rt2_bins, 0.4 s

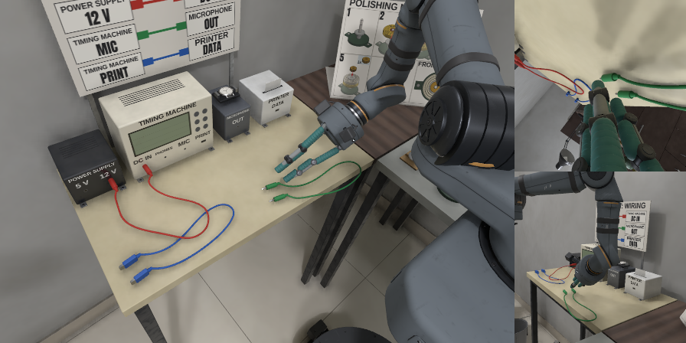R 494 32 51, 14 81 -57, -10 -56 -82, 24. Camera 138 429 633, 50 -44 -75, -59 -80 7

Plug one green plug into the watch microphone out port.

0 130 135 121 126 128 128 207
